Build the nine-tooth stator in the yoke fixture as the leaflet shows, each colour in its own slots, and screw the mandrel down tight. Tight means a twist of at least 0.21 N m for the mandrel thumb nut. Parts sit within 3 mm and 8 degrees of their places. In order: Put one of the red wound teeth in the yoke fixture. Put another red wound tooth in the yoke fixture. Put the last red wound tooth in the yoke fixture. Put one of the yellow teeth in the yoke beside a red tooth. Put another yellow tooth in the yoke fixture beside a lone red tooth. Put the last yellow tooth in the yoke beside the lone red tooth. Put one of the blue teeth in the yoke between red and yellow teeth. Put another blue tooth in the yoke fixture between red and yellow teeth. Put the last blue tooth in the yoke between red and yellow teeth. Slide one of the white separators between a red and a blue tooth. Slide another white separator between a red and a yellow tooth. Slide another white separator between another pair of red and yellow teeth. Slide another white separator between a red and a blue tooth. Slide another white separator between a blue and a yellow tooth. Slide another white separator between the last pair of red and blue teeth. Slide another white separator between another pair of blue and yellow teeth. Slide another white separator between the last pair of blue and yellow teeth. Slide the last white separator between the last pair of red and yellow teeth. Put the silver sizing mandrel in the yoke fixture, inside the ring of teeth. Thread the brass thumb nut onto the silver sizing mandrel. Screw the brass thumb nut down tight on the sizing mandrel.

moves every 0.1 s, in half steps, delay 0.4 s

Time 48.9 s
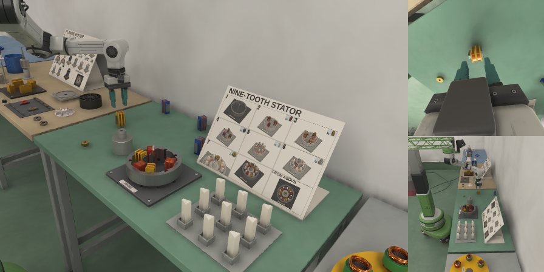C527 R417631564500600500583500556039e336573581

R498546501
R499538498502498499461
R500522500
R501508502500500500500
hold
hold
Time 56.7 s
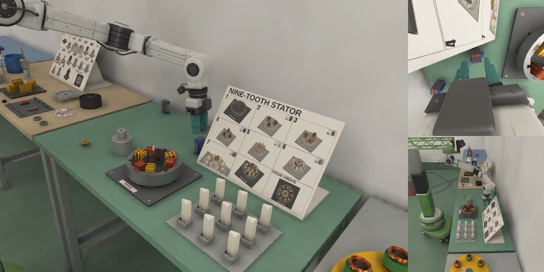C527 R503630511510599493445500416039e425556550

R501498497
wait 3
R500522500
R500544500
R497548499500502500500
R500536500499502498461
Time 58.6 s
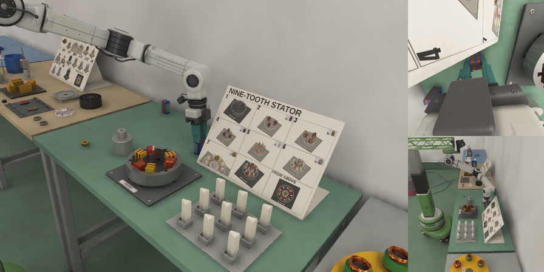C527 R503640511510599493444500417028e424562548

R491396494501504502500
R480398484501510502500e499446524
R459414465500520500500
R435432446500530500500
R415458428500540500500
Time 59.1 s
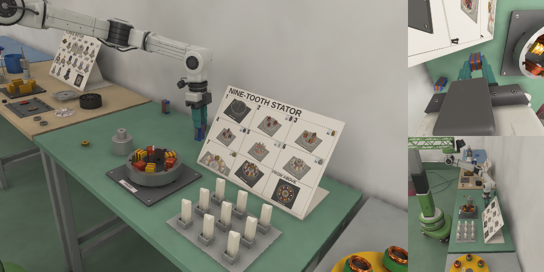C527 R502616510510599493443500418028e425551553

R402480420498548501500e490496514
R397494416499550503500e496500505
R396498414500550500500e502502496
R395500412500550500500e506506491
R397502416498550501500e511508484
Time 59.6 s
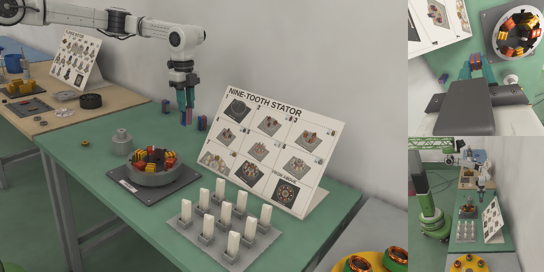C527 R485604495508599491422501438028e422544559

R403512421499546503500e516512476
R416524430501540502500e519516469
R446552456500526500500e508532479
R480574484e495544489
R497576499e490542495
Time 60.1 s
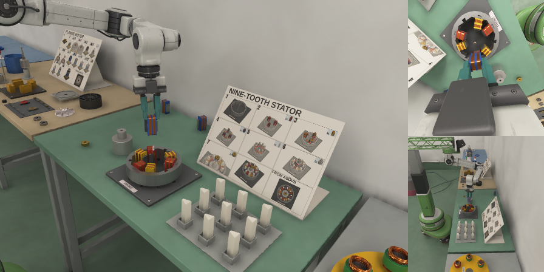C527 R459605474503599488403500477028e424546556

R500558500e492530495
R500530500
hold
R500498500
hold
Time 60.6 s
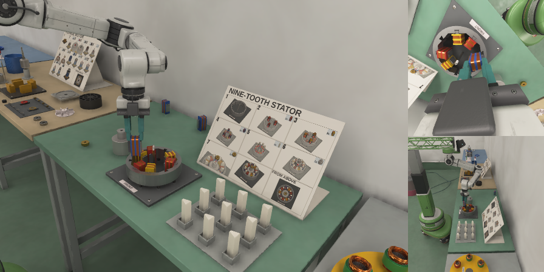C527 R452621468502599488401500488028e424555553

hold
R499500498
R499504498
R500510500
R498514501
R498514501
R500512500
R500512500
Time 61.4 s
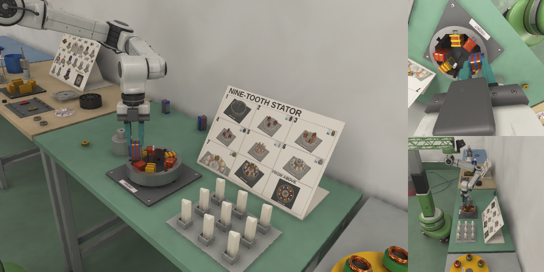C527 R452624468502599488401500488028e423556552

R499512498
R500508500
hold
R500498500
hold
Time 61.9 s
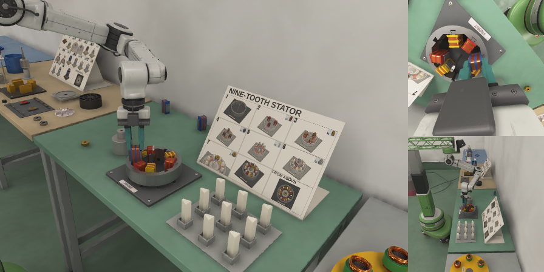C527 R452628468502599488401500488028e423559552

hold
R500514500
R500532500
R497540499
R500536500500500500514
R500522500500500500511
